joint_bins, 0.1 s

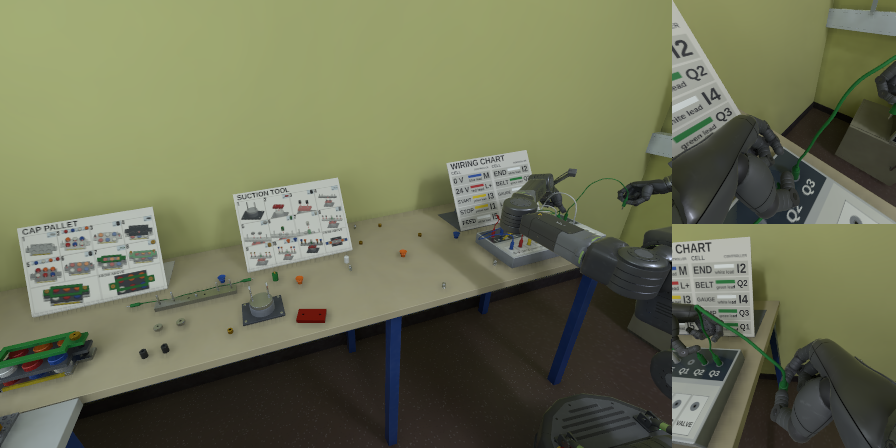R joints 89 81 -66 106 -78 49 -140, 543 -310 901, 5 64 -77, 100 -8 0, 2, tips 18 34 106, 19 56 108, 6 45 63, -10 43 56, -22 42 50. L joints 105 14 -89 69 105 -43 32, 620 -120 871, -29 -51 -81, -87 50 0, 13, tips 17 -27 107, 17 -66 108, 6 -43 74, -10 -40 66, -22 -39 60. Torso joints 139. Base. Camera -404 990 1496, 88 -14 -46, -19 -98 -6

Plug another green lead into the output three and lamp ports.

129 126 127 134 119 127 138 0 128 128 128 128 128 128 128 128 128 128 128 128 128 128 128 131 129 131 125 132 122 125 32 128 128 128 128 128 128 128 128 128 128 128 128 128 128 128 128 128 128 128
